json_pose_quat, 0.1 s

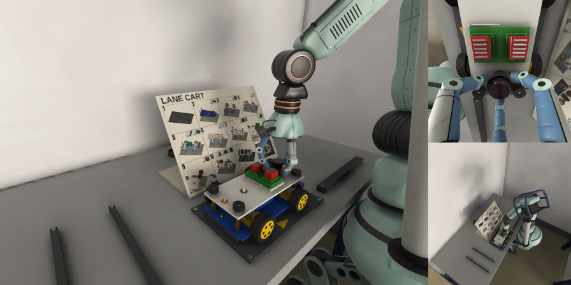R 179 210 94, 1 0 -100, 87 -50 0, 39, tips 0 -29 145, 24 14 147, -22 13 146. Base. Camera -94 667 360, 71 -60 -37, -64 -76 0
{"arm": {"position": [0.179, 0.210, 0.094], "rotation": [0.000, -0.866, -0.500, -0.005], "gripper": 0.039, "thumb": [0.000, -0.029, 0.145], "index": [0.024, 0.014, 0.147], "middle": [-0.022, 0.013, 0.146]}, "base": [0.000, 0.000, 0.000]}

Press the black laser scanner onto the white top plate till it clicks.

{"arm": {"rotation": [0.000, -0.866, -0.500, -0.004], "gripper": 0.046, "thumb": [0.000, -0.033, 0.145], "index": [0.028, 0.017, 0.147], "middle": [-0.027, 0.016, 0.146]}}
